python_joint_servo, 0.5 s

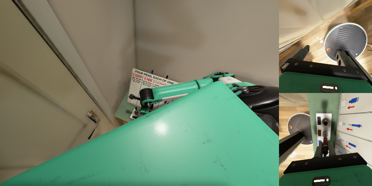R joints 30 47 -76 120 -141 83 -160, 347 -185 944, 0 -1 -100, 79 -61 1, 17. L joints -36 24 -19 95 8 -53 25, 130 289 706, 0 0 -100, 0 -100 0, 110. Torso joints 901. Base. Head -26 60. Camera 112 -29 1675, 45 -22 -87, -43 -90 0
right.servo_j([0.525, 0.814, -1.332, 2.102, -2.453, 1.450, -2.800])
right.gripper.move(0.017)
left.servo_j([-0.626, 0.418, -0.340, 1.652, 0.143, -0.925, 0.435])
left.gripper.move(0.110)
torso.move(0.901)
base.move(0.000, 0.000, 0.000)
head.move(-0.450, 1.050)

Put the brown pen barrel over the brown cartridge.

right.servo_j([0.517, 0.804, -1.341, 2.072, -2.467, 1.427, -2.806])
right.gripper.move(0.000)
